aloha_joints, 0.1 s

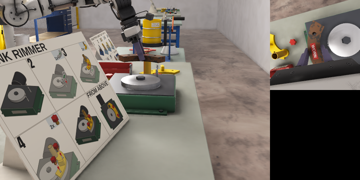R joints -39 102 92 102 -83 -76 114, 811 -111 138, 36 0 -93, 0 -100 0, 40. Torso joints 663. Base. Camera 929 -1252 369, -12 94 -31, 99 13 -1
[-0.680, 1.789, 1.606, 1.787, -1.444, -1.330, 1.992, 0.36, 0.663, 0.000, 0.000, 0.000]

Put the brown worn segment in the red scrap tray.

[-0.830, 1.794, 1.561, 1.933, -1.453, -1.325, 1.992, 0.27, 0.663, 0.000, 0.000, 0.000]
